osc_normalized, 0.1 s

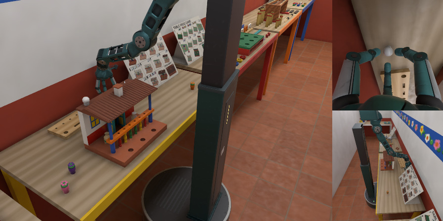R 528 -23 57, 0 0 -100, -76 64 0, 40, tips 0 -28 152, 24 14 152, -24 14 153. Base. Camera -396 1035 774, 39 -76 -53, -89 -46 0

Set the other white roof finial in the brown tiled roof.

[0.003, 0.003, -0.034, 0.000, 0.000, 0.000, 0.46, 0.000, 0.000, 0.000, 0.000, 0.000, 0.000, 0.000, 0.000, 0.000, 0.000, 0.000, 0.000]
